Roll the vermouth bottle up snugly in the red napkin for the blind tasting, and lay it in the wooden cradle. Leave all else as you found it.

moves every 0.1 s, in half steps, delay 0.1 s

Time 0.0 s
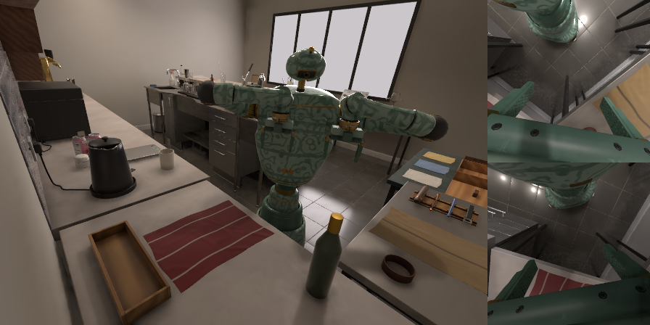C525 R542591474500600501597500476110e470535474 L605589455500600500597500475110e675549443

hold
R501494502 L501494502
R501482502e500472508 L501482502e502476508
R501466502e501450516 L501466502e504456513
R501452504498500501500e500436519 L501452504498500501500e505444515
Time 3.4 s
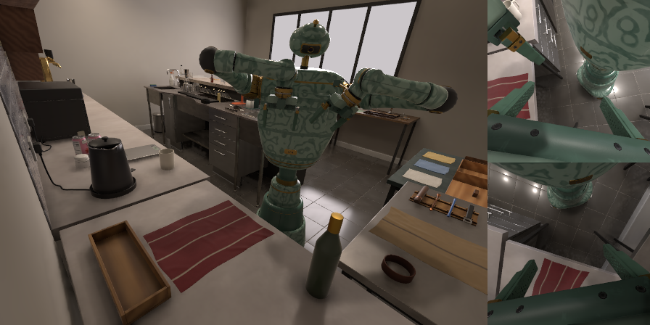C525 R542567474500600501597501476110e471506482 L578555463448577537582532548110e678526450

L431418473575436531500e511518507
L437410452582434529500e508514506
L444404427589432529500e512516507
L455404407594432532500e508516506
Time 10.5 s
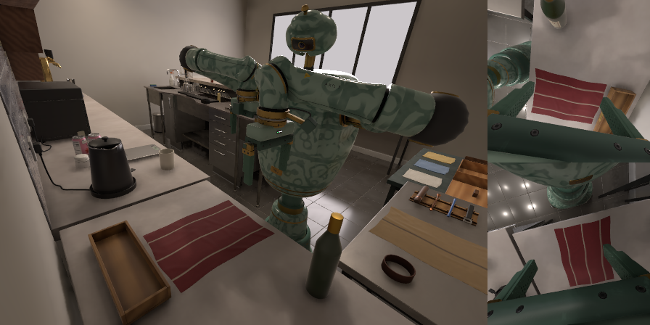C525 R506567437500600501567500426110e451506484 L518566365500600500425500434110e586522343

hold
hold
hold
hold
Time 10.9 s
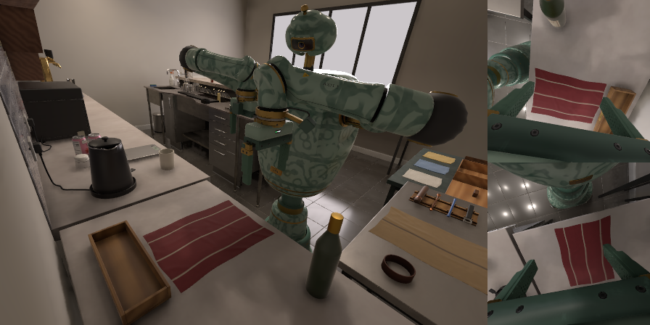C525 R506567437500600501567500426110e451506484 L518566365500600500425500434110e586522343

hold
hold
R479524515500500500486 L516520499489500491500
R455548531500500500469 L530542497480500481500
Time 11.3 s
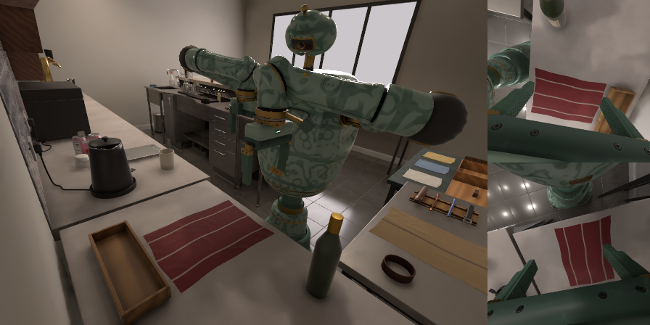C525 R504569438500600501567501426096e450507486 L520568365503600497425500434110e586522343

R440564544 L535548498475500479500
R433570548500500500482 L537548499474500477500
R433572548 L539550498474500477500
R433570546501500502483 L539550496474500477500
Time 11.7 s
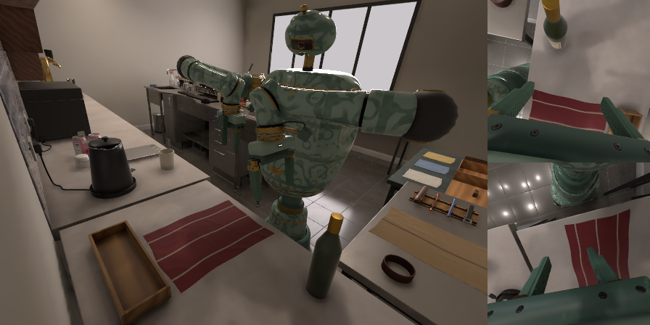C525 R489586449501600501567500426047e444516502 L529581364522594475425500434110e582521344

R433570546 L537548497474500477500
R433570546501500502486 L537548497474500477500
R438566544 L537548497474500477500
R449556537 L539548498474502477500
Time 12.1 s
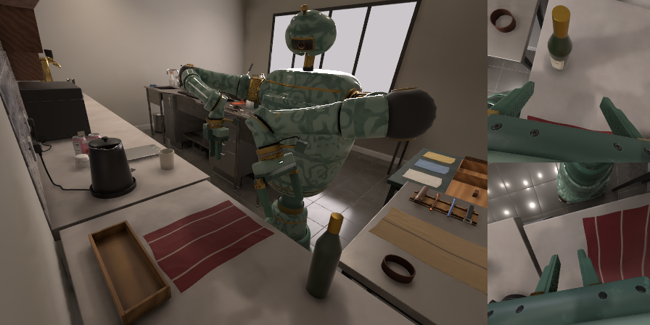C525 R476599457501600501567500426030e442525518 L536590364536584460425500434110e573522347

R470532520 L539546498474502477500
R492508507 L537546497474500477500e446520523
L537546497474500477500e445526525
R500498500 L537546499474500477500e446528527
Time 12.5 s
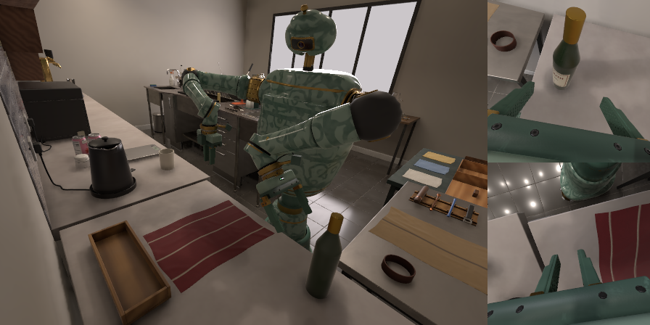C525 R473603460501600501567500426030e443526522 L544601363549567444425500434110e561525351

L534544500475500479500
L530538501478500482500
L519522500486500488500
hold
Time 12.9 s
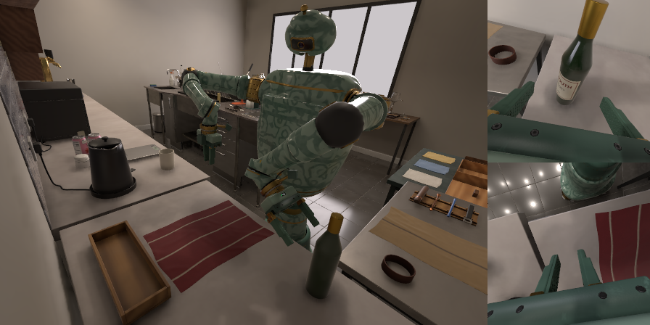C525 R472604460500600501567500426030e443527522 L550609363557550435425500434110e551531358

hold
hold
L512514484
L524528463502500499495
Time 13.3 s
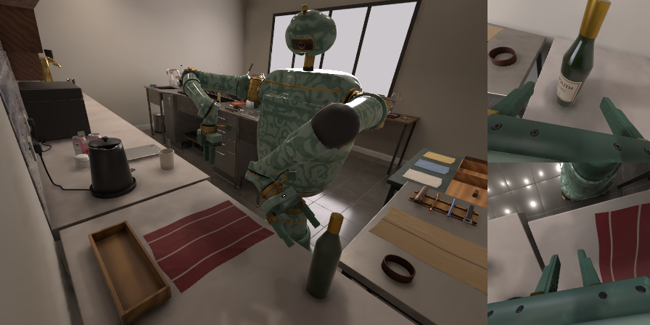C525 R472603460500600501567500426030e443527522 L551610361557550435425500434110e552532357

L535536450
L539540444501502502479e562536462
L535536451e556538470
L531528463e547526477
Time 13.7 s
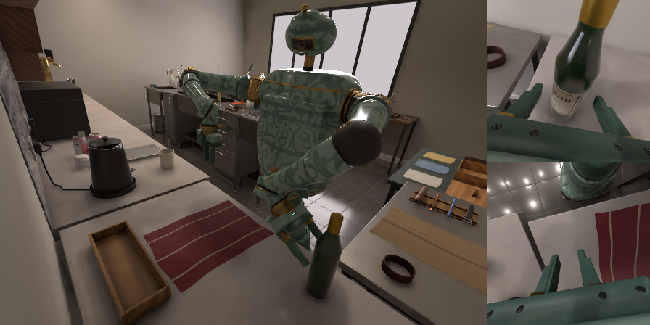C525 R473603460500600501567501426030e443527522 L558618350557550435425500434085e564540350

L523518474500500500500e535520485
L516512483500500500460
L508506491500500500460
L503504497500500500460
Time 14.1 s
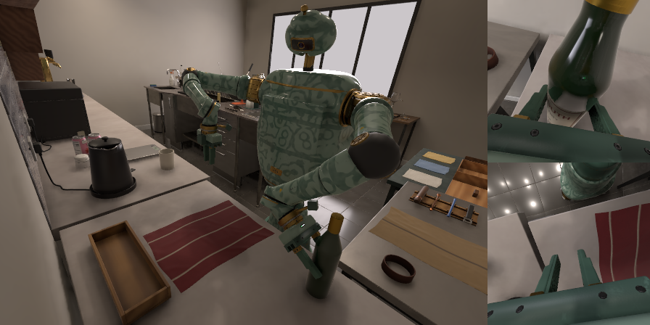C525 R472603460500600501567500426030e443527522 L562621346557550435425500434063e569543348

L503504497500500500490
R501500498 L503504497500500500490
L503504497500500500490
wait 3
L498472501504500505500
L490442507509500508500
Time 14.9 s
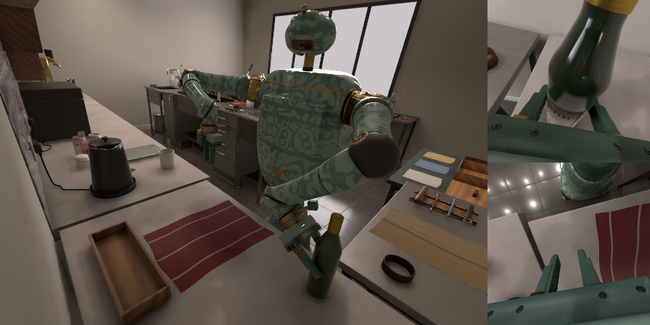C525 R472604460501600501567501426030e443527522 L562619346556552436425500434063e570541347

L469430520515500514500
L449438537520500517500
L431464546523500520500e502484499
L422492551524500522500e492510502
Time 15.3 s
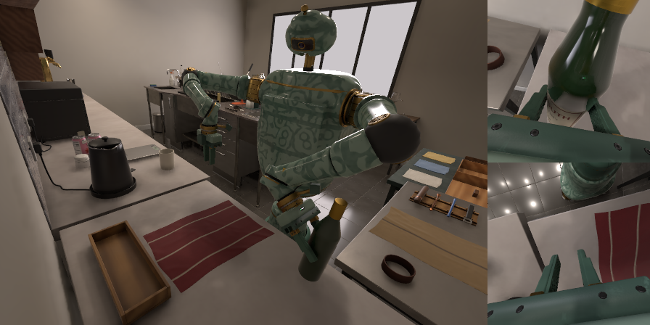C525 R473603460500600501567501426030e443527522 L554608351550565443425500434063e573532346

L420506552525500521500
L416508555526500523500
L415506558527500525500
L415506558527500525500
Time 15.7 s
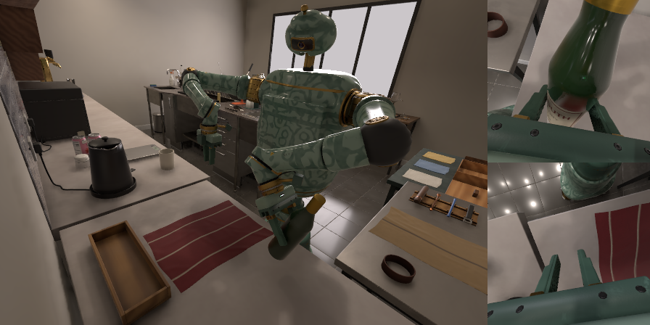C525 R472604460500600501567501426030e443527522 L536610363538582458425501434063e569537347

L417506557526500523500
L417508557526500523500e483540512
L419510556524500524500e483546514
L421514556526500523500e484544515
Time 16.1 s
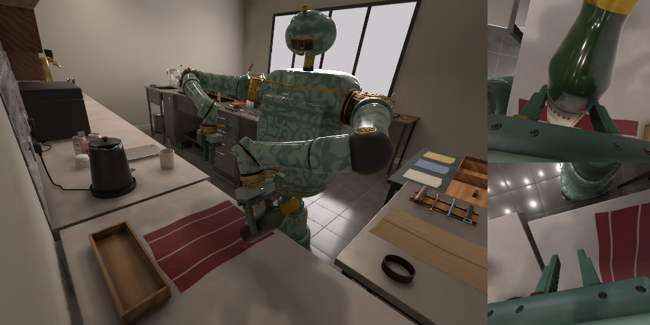C525 R472604460500600501567501426030e443527522 L518612375522594476425501434063e565545350

L422518553527500525500e484544517
L424520553527500525500
L426520552527500525500
L426520552527500525500
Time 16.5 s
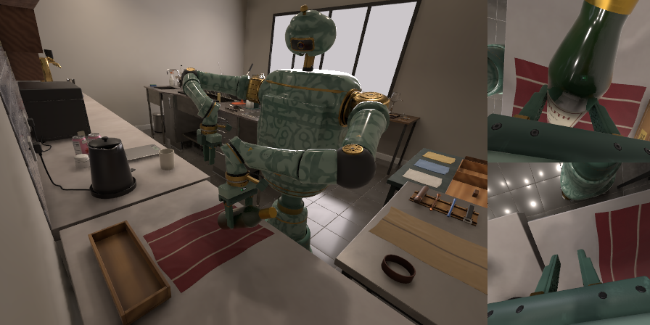C525 R472604460500600501567501426030e443527522 L499618387503600498424501435063e561556354

L426522552526498523500
L427522554526498523500
L434522550527500525500
L442526543527500525500
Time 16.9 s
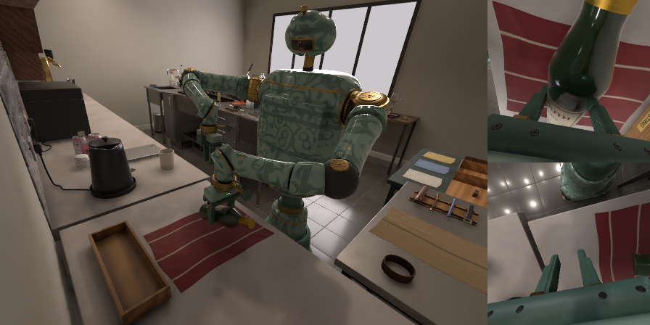C525 R472604460500600501567501426030e443527522 L485623396488598515425501434063e559566361

L454534535527500525500
L466538527524498524500
L477540520521498521500
L486540515515500514500
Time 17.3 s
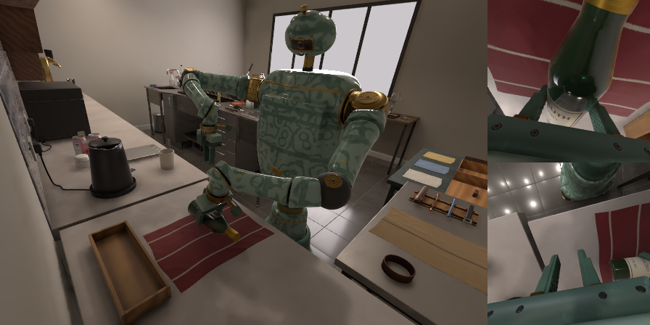C525 R472604460500600501567501426030e443527522 L476632403472590533425500434063e562577366

L493534511509500508500
L497524505
L502522501
hold
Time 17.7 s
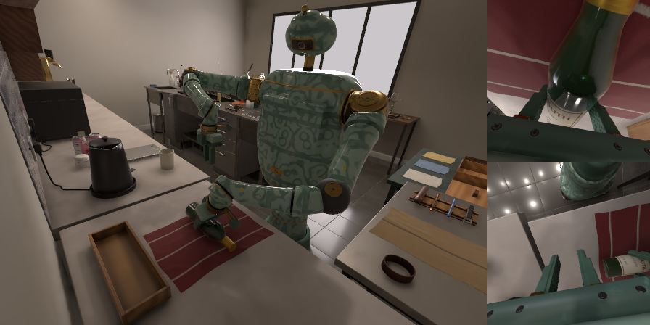C525 R473603460500600501567501426030e443527522 L474637404467586538425499434063e563580368

hold
hold
R504508493500514500500 L502512501499500498510
R510516484500530500500 L502502501499500498522
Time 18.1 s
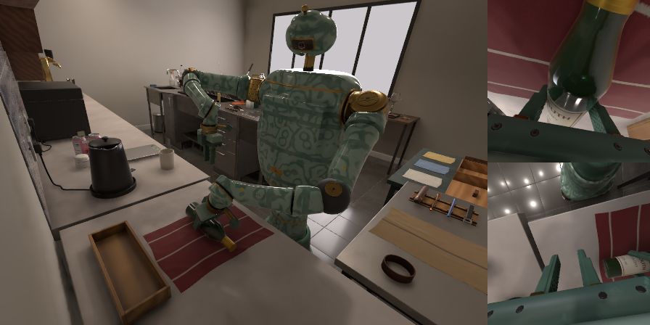C525 R473604460500600501566501425030e442527521 L474637404467586538425499434063e563580368

R513520481500536500500 L499494502
R514520485498534501500 L500486500500500500503
R515520487498534501500 L507464496494500495500
R515520487500534500500 L515436489489500491497
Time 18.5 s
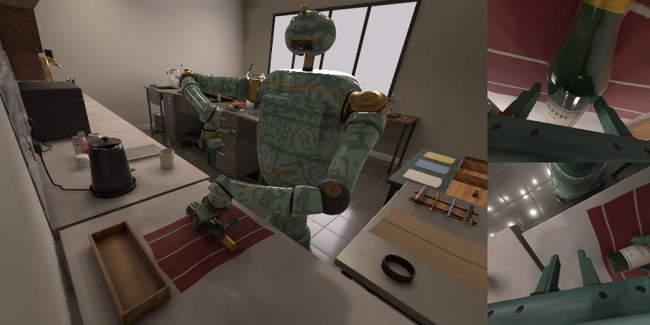C525 R476608456500600501544501410030e442532516 L475635404468587537425500434088e563578366

R514520485500534500500 L534424481485500486500
R516520483498534501500 L556430479482500483486
R514520485498534501500 L584458480480500483500
R515520487500534500500 L605490482482500483487
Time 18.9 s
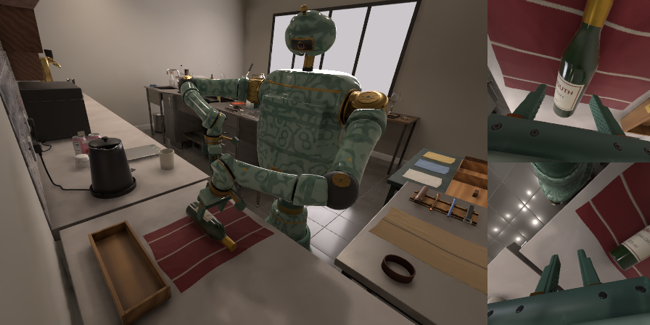C525 R479613453500600501520501402030e441536510 L484621400476594526425499434072e566568357

R514520485500534500500 L614506484482502483500
R516520483498534501500 L614510484481502481485
R514520485498534501500 L613518492481500481500
R515520487500534500500 L608528504481500481486
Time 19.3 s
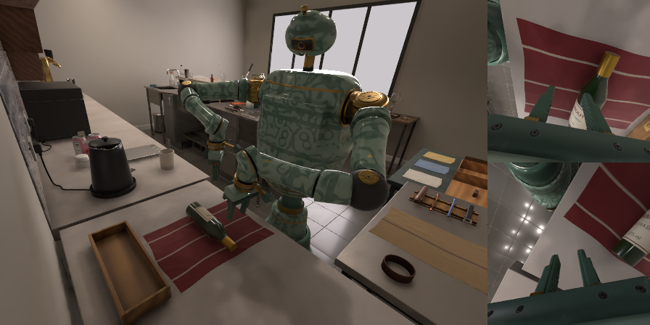C525 R482618449500600501493501400030e442542506 L508622396488599512425499434044e577564350

R514520485500536500500 L587540519482500483500
R514520485498536501500 L563546529485500484500
R512520486498534501500 L534530523
R512520486498534501500 L513510509
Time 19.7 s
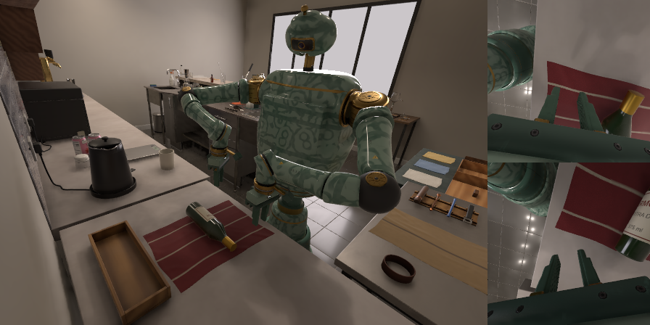C525 R485622446500600501467501406030e443548501 L524630400499600501425500434030e577566351

R514520485500534500500
R514520485500534500500
R514520485498534501500
R514520485498534501500
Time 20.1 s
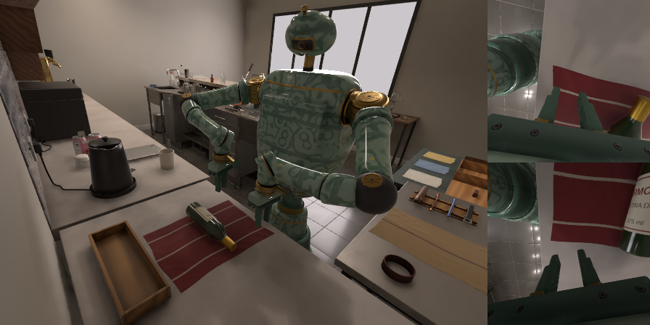C525 R488627443500600501443501418030e445554498 L525631400500600500425500434030e578566351

R512520486500534500500
R513518488500530500500
R510512493498518501500
R503504497498506501500
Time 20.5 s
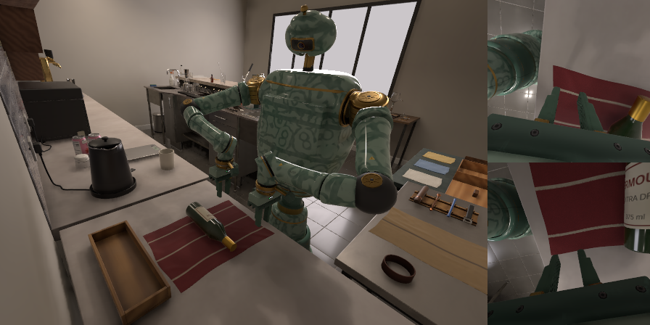C525 R490631440500600501426500433030e447558495 L525631400500600500425500434030e578566351

hold
hold
R512520507 L506522505
R522540510 L511542509
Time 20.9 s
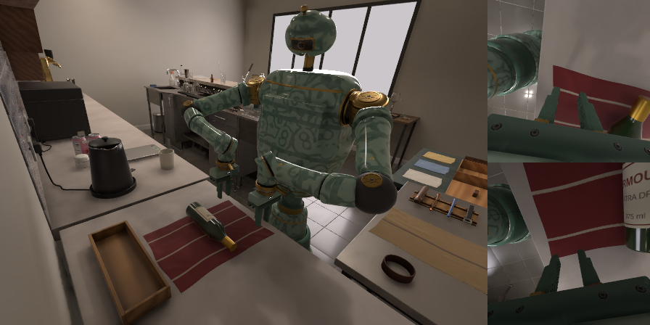C525 R491633440500600500425500434030e447560495 L525633401500600501425500434030e578567352

R522546510 L511546509
R517542507 L508540506
R510532505 L505532503
R502522501 L502522501
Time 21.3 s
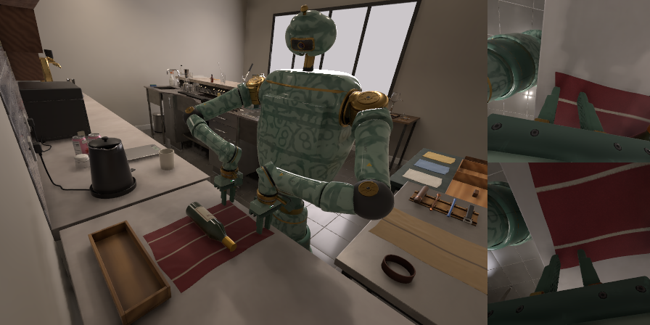C525 R495642442500600500425500434030e450566494 L527642402500600500425500434030e580573354

L500510500
hold
L502510499499500498500
hold
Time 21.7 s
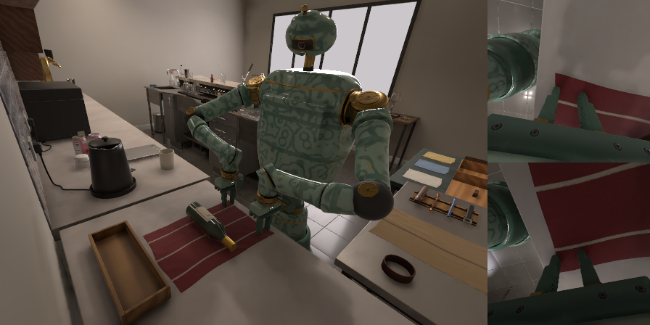C525 R495642442500600500425500434030e450566494 L527642402500600500425500434030e579573354

hold
R498504501500500500495 L499506498500500500494
R496502499500500500490 L497502497500500500490
R495502497
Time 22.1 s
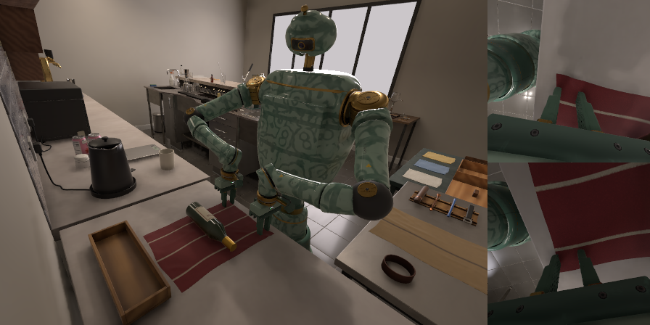C525 R495642442501600500425501434020e450566494 L526642402500600500425500434020e579573354

R494502495501500502492 L496502495500500500491
R494502495 L496502493
R494502495500500500495 L494502494500500500496
R492502494 L494502494
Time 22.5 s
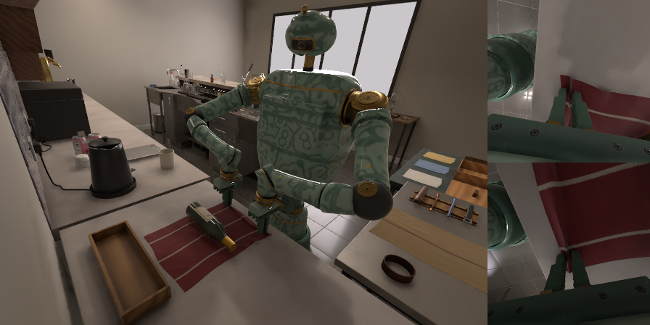C525 R494642441500600501425500434004e450566494 L526642401500600500425500434005e579572354

R492502494498500501495 L494502494500500500495
R493502496
R494500495 L496500495
R494492495 L494492494
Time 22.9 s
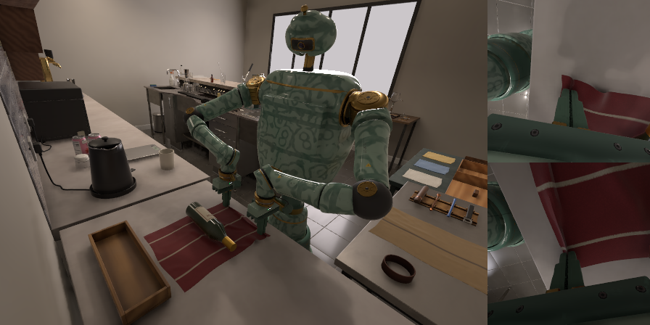C525 R493642440500600500425500434001e450565494 L524642400500600500425500434001e579572354

R494480495 L494480494
R493474496 L494474494
R494476495 L496476495
R498486499 L497486497
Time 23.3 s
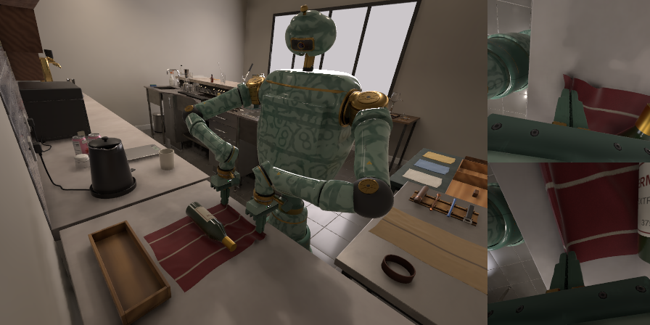C525 R491638439500600500425500434001e448562494 L523637399500600500425500434001e578569353

R500494500
R500498500 L500498500
hold
hold
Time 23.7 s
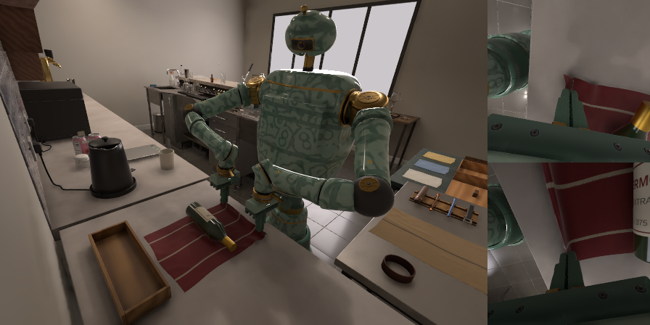C525 R491637439500600500425500434001e448562494 L523637399500600500425500434001e578569353

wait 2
R488474489 L489474491
R474448477 L475448479
R463434468 L463436468
R455432462 L454434460
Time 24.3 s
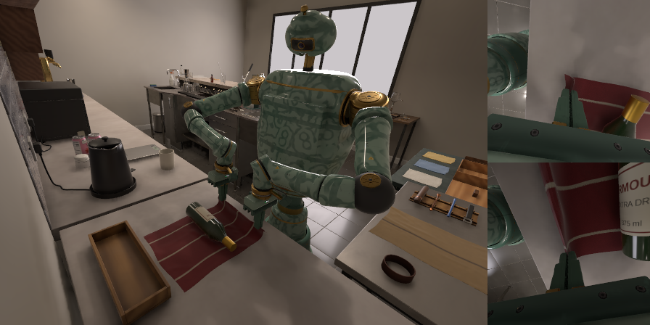C525 R487630435500600500425500434001e446556492 L519629396500600500425500434001e575563350

R449438455 L449438455
R443448451 L443448451
R443466451 L442468449
R444486453 L445488452e476498511
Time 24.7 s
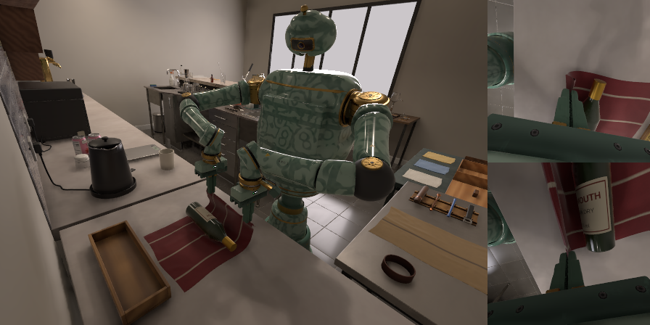C525 R476618425500600500425500434001e445548489 L508617385500600501425500434001e570555350

R449504457 L451506456498500501500e478510515
R455516462 L457518461
R463524468 L460524466
R466526471 L466526471
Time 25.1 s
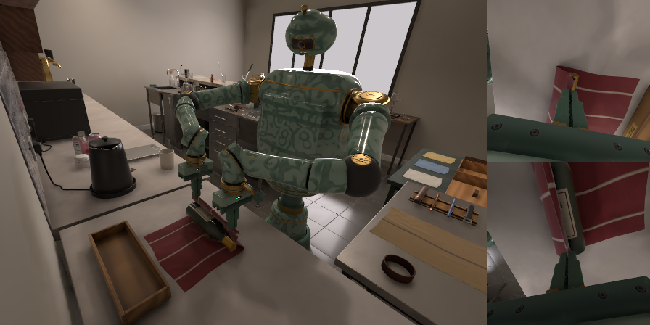C525 R465619416500600500425500434001e447548483 L497619376501600500425501434001e565557353

R471528475 L474528477
R476528482 L477528480
R484530488 L483530486
R489530491 L489530491
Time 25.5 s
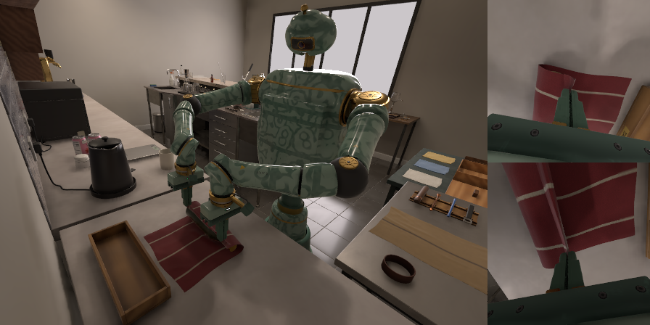C525 R459626410500600500425500434001e450551479 L491625371500600500425501434001e561561357

R491520492 L493524492
R491512492500502500514 L493514492500500500514
R488506489 L488508489
R486500488500500500520 L486500488500500500509
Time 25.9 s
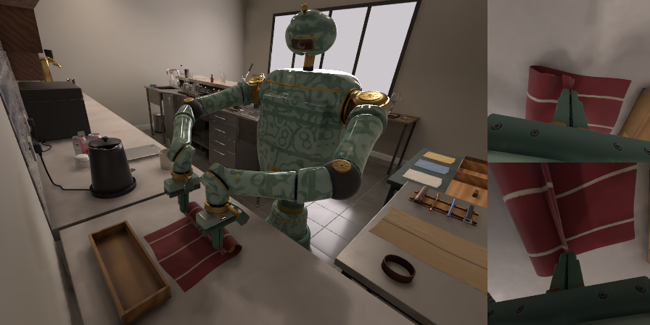C525 R457630408500600500424500434014e451553477 L489629369501600500425501434015e559563359

R486482490 L486480490
R491458492498500501505 L494460494499500502503
R502442499493500496500 L515448495498496501500
R512438505486500490509 L541448498500492500509
